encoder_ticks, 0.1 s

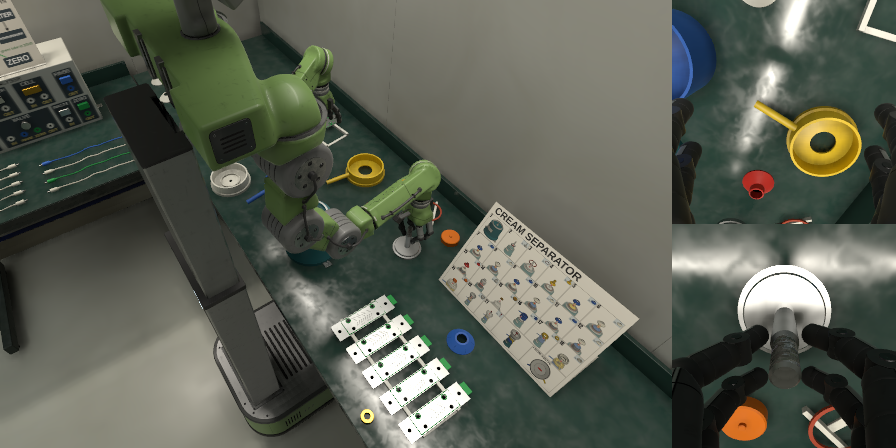R joints -5 -7 36 69 139 121 53, 480 -165 844, 0 0 -100, -1 100 0, 23, tips 18 -18 147, 18 21 147, -18 21 147, -18 -21 147. L joints 15 -18 58 79 105 165 -70, 438 291 984, 0 0 -100, 94 34 0, 126, tips 18 74 147, 18 -74 147, -18 -74 147, -18 74 147. Torso joints 802. Base. Camera -177 -747 1919, 34 54 -77, 83 -56 -2
1995,1971,2453,2830,3627,3421,2650,23,18,-18,147,18,21,147,-18,21,147,-18,-21,147,2217,1840,2706,2946,3243,3926,1252,126,18,74,147,18,-74,147,-18,-74,147,-18,74,147,802,0,0,2048

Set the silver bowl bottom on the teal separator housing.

1995,1971,2453,2830,3627,3420,2650,13,18,-12,147,18,16,147,-18,16,147,-18,-16,147,2217,1840,2706,2946,3243,3926,1252,126,18,74,147,18,-74,147,-18,-74,147,-18,74,147,802,0,0,2048
